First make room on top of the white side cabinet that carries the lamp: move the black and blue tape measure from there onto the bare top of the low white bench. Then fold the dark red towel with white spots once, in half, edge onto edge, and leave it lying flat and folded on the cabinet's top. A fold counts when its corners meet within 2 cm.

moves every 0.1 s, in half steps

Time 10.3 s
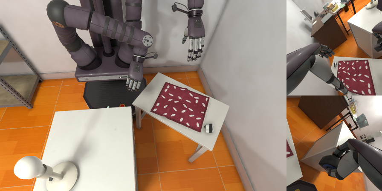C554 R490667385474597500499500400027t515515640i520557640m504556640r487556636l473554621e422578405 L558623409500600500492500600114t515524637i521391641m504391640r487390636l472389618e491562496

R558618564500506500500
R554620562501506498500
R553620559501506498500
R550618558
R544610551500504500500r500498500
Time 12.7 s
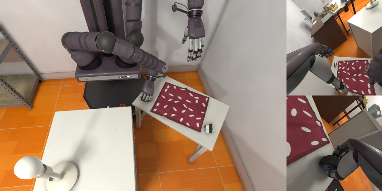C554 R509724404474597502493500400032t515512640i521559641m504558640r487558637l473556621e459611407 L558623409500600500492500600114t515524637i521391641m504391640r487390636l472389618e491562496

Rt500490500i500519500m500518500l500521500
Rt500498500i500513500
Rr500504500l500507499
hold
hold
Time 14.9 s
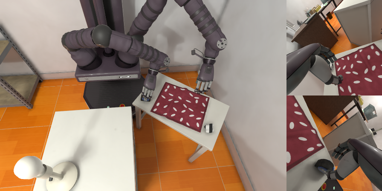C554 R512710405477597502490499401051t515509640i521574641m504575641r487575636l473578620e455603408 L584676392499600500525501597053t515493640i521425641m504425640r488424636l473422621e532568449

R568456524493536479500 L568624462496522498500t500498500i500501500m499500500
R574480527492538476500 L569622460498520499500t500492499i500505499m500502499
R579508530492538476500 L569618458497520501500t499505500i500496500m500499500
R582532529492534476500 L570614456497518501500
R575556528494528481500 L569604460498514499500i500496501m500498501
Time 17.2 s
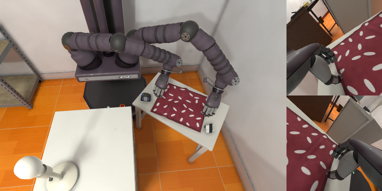C554 R538721411499600498456498410051t515509640i521574641m504575641r487575636l473578620e471622421 L607721378499600499544502590050t515491639i521425641m504425641r488424636l473422621e558606422

R500554500 L498552499
R498542499 L498542499
R497534501 L497532501
R500526500 L499524502
L499516502
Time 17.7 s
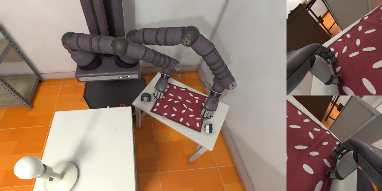C554 R538728411499600498456498410051t515509640i521574641m504575641r487575636l473578620e472628421 L607728378499600498544502590050t515491639i521425641m504425641r488424636l473422621e560612421

hold
R497506501
Rt501500500
Ri501500500
hold
Rt501505500i501495500m500495500r500494500l500495500 Lt500496501i500505500m500505500r500505500l500505500
Ri500495500 Lt500496500
Ri500495500m500495500r500494500l500495500 Li500505500m500505500r500505500l500505500
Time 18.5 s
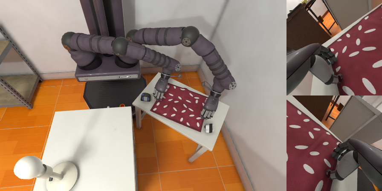C554 R538729411499600498456498410046t514510640i521571641m504571641r487570636l473574620e472628421 L607729378499600498544502590046t515490640i521429641m504429640r488428636l473426621e561612421

Ri500494500m500495500r500494500l500495500 Li500505500m500505500r500505500l500505500
Rm500495500r500494500l500495500 Lt500497500i500505500m500505500r500505500l500505500
Rt501504500i500494500m500495500r500494500l500495500 Lt500496500i500505500m500505500r500505500l500505500
Rt501499500i500494500m500495500r500494499l500495500 Lt500495500i500505500m500505500r500505500l500505500
Ri500494500m500495500r500494500l500495500 Li500505500m500505500r500505500l500505500
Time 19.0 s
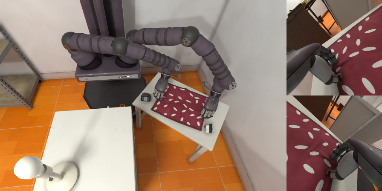C554 R538729411499600498456498410038t514512640i521565641m504565640r487563636l473568620e473628421 L607729378499600498544502590039t515488639i521435641m504435640r488435636l473432621e561612421

Ri500494500m500495500r500494500l500495500 Lt500495500i500505500m500505500r500505500l500505500
Ri500494500m500495500r500495500l500496500 Lt500495500i500505500m500505500r500505500l500505500
Ri500494500m500495500r500494500l500496500 Lt500494500i500505500m500505500r500505500l500505500
Ri500494500m500495500r500494500l500496500 Li500505500m500505500r500505500l500505500
Ri500494500m500496500r500494500l500496500 Lt500494500i500505500m500505500r500505500l500505500
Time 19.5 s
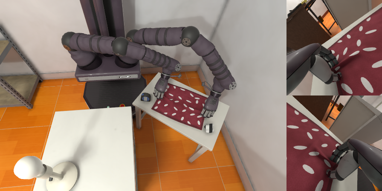C554 R538729411499600498456498410031t514511639i521556641m504557640r487554636l473560620e472628421 L607729378499600498544502590027t515484639i521442641m504443640r488443636l473440621e561612421

Ri500494500m500496500r500494500l500496500 Lt500494500i500505500m500504500r500505500l500505500
Ri500494500m500496500r500494500l500496500 Lt500494500i500505500m500504500r500505500l500505500
Ri500494500m500496501r500494500l500496500 Lt500494500i500505500m500504500r500505500l500505500
Ri500494500m500496501r501495499l500496500 Lt500494500i500505500m500504500r500505500l500505500
Ri500494500m500496500l500496500 Lt500494500i500505500m500504500r500505500l500505500
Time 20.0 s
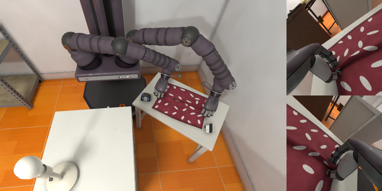C554 R538729411499600498456498410022t514510639i521546641m504549640r487544636l473553620e472628421 L607729378499600498544502590013t515478640i521450641m504450640r488451636l473449621e561612421

Rm500495500l500496500 Lt500493500i500505500m500504500r500505500l500505500
Rm500495500l500496500 Lt500493500i500505500m500504501r500505500l500505500
Rl500496500 Lt500498500i500506500m500504501
Rt501510499i499496498m500500499l500495500 Li500502499m500505500
Rt502525496i498489494m500497497 Lt501487497i499506497m500502498
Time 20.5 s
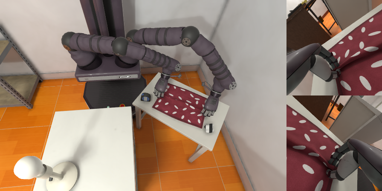C554 R538729411499600498456498410017t514510639i521541641m504543640r488542636l473547620e472628421 L607728377499600498544502590006t515476640i521455642m504455641r487457636l473455621e561612421

Rt503540490i496483490m500493495l500498500 Lt503472492i498512493m500505496
Rt504539487i496484490m501489495 Lt504459484i497519489m501509494
Rt503537488i496485491m501491497 Lt505459482i496521488m501510494
Rt503536487
Rt503537487i496484490 Lt505461483
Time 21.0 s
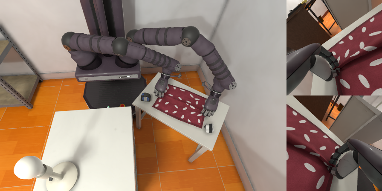C554 R538729412499600498456498410001t515523639i520538639m507539638r488542636l473545620e473628421 L607729378499600498544502590000t515470639i521455641m505456640r488458636l473456621e561612421

R496498500t504537486 L497498501t505460482i496522488m500511494
R496472500t504538486 L496472500i496523488
R497440501 L496440500m500512494
R497406501 L497406501t505459482
R499386502 L499384502i496524487m501512494e468432511
R497378501 L499378502m501512494
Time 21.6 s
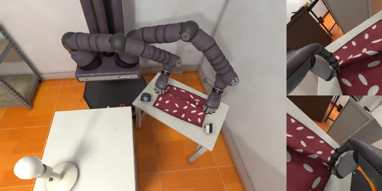C554 R538718411499600498456498410001t516524639i521539639m507539639r488542636l473545620e470621420 L607718377499600498544502590000t515470640i521455641m504456641r488458636l473456621e558604423

R499378502 L499376502t505458481m501513493
R497376501 L498376504
R498378504 L497376501t505457481e473438538
R499376502 L499376502e477442547
R497378501 L497376501e479446552
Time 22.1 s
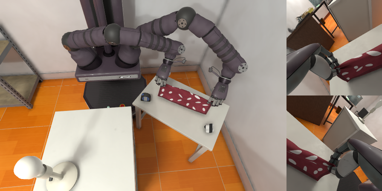C554 R538694412499600498456498410001t516524639i521539639m507539639r488542636l473545620e465608420 L607694378499600498544502590000t515470640i522455642m502458640r488458636l473456621e551591429

R497382501 L499380502t505457480e482452551
R496394503 L499392502e483460548
R498424504 L497422501e490474533
L499456502
hold
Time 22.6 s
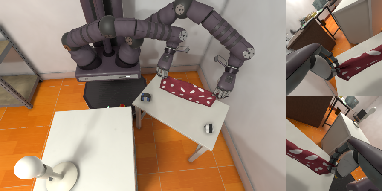C554 R538676412499600498456498410001t516524639i521539639m507539639r488542636l473545620e462600422 L607676378499600498544502590000t515470640i522455642m502458640r488458636l473456621e549584437

R497494501
hold
R497498501
hold
hold
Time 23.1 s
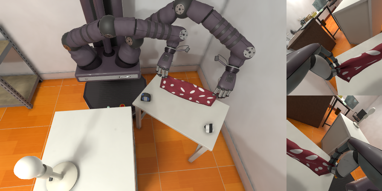C554 R538675412499600498456498410001t516524639i521539639m507539639r488542636l473545620e462600422 L607675378499600498544502590000t515470640i522455642m502458640r488458636l473456621e549584437

hold
hold
hold
hold
hold
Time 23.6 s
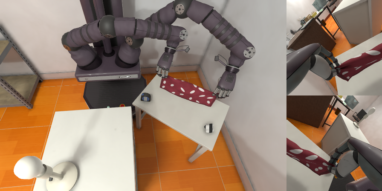C554 R538675412499600498456498410001t516524639i521539639m507539639r488542636l473545620e462600422 L607675378499600498544502590000t515470640i522455642m502458640r488458636l473456621e549584437

hold
hold
hold
hold
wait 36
Le507504512
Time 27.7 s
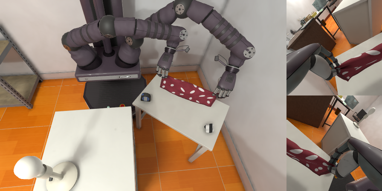C554 R538675412499600498456498410001t516524639i521539639m507539639r488542636l473545620e462600422 L607675378499600498544502590000t515470640i522455642m502458640r488458636l473456621e549584437

Le511504523
Le514504531
Le514504531
Le514504531
Le514506531
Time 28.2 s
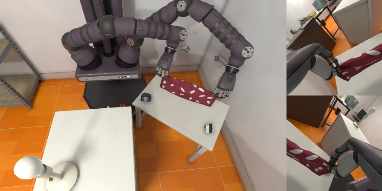C554 R538675412499600498456498410001t516524639i521539639m507539639r488542636l473545620e462600422 L607676378498600498544502590000t515470640i522455642m502458640r488458636l473456621e551584442

Le514508531
R496498500 L497494501e512506530
R475484492500498500500 L479480498501498498500e495488529
R447464481503494499500 L453464497501494498500
R415442469504490497500e417420460 L426442493502490496500
